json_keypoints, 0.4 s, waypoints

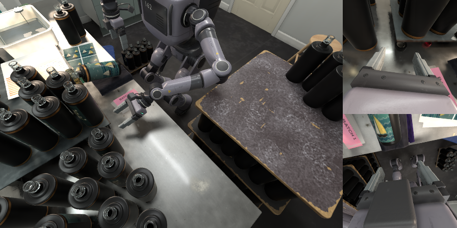R 401 47 189, 0 0 -100, 0 -100 0, 94. L 618 353 61, 85 -23 -47, -26 -97 0, 75. Camera 692 775 705, -35 -39 -85, -76 65 2
{"right": {"points": [401.2, 46.8, 308.8, 401.3, 103.9, 188.8, 401.2, -10.1, 188.8]}, "left": {"points": [515.9, 380.6, 117.5, 605.8, 306.9, 61.1, 630.5, 399.0, 60.8]}}

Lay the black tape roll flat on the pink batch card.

{"right": {"points": [400.9, 46.7, 309.0, 401.1, 103.8, 189.0, 400.9, -10.2, 188.9]}, "left": {"points": [564.5, 374.5, 86.1, 653.0, 297.9, 29.6, 679.8, 394.0, 29.4]}}
